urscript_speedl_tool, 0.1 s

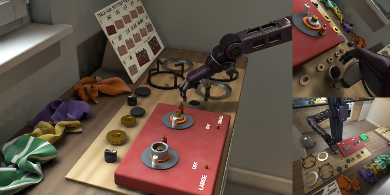R 162 528 943, 0 100 1, -100 0 8, 55, tips 13 6 104, 20 73 105, 5 73 105, -8 34 56, -18 33 50. Base. Camera 586, 0 49 87, 100 0 0

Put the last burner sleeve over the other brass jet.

speedl(in_tool([-0.011, 0.004, 0.046, 0.02, 0.05, 0.00]), a=5)
rq_move(81)
set_thumb([0.000, 0.000, 0.000])
set_index([0.000, 0.000, 0.000])
set_middle([0.000, 0.000, 0.000])
set_ring([0.000, 0.000, 0.000])
set_little([0.000, 0.000, 0.000])
set_base([0.000, 0.000, 0.00])
